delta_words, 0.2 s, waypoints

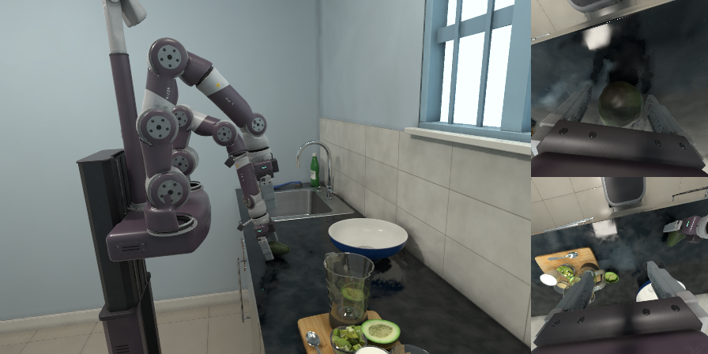R -8 292 923, 14 99 2, -14 0 99, 94. L -4 589 1187, 30 95 -8, 28 0 96, 94. Camera 1513, -1 24 97, 100 6 0

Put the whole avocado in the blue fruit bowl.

R left 1 away 1 tipleft 1 L right 0 tipaway 0 close 5
